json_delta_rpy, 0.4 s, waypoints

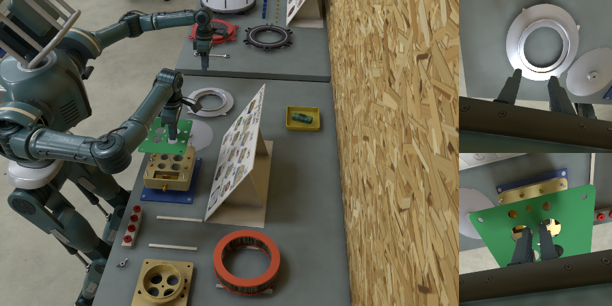R 435 -16 1032, -5 -1 -100, 2 -100 0, 13. L 456 472 972, 0 -18 -98, 2 -98 18, 43. Base. Camera 769 -1126 2019, -10 72 -68, 99 12 -1

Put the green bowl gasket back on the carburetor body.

{"right": {"position": {"x": 0.1, "y": 0.1, "z": -11.4}, "grip": 0.10}, "left": {"position": {"x": 0.2, "y": -0.1, "z": -0.2}}, "base": {"forward": 0.0, "left": 0.1, "turn_left": 0.0}}
